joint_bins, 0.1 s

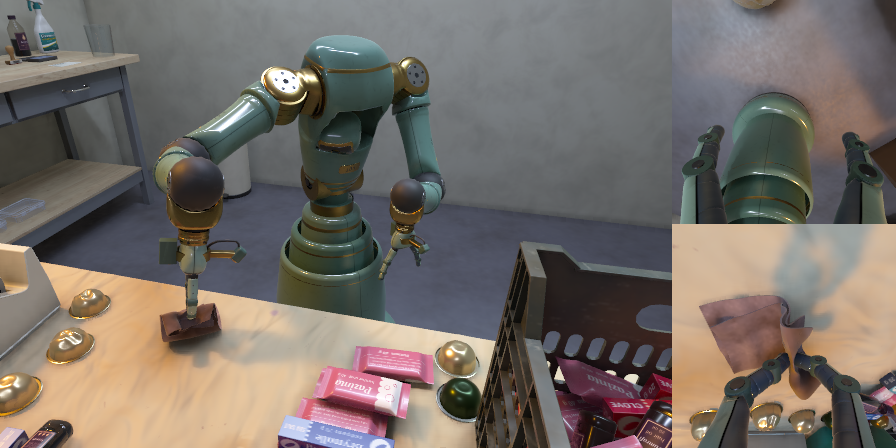R joints 59 64 -28 74 54 -98 6, 447 -481 786, 13 -22 -97, 97 -17 17, 0, tips 0 0 95, 0 11 95. L joints 39 1 -49 99 23 -115 145, 355 -39 643, 0 0 -100, 0 -100 0, 83, tips 0 50 96, 0 -49 97. Torso joints 200. Camera 932 -548 1165, -75 45 -48, 51 86 1

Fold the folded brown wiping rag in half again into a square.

112 138 135 143 135 139 135 0 128 128 128 128 128 128 128 128 128 128 128 128 128 255 128 128 128 128 128 128 128
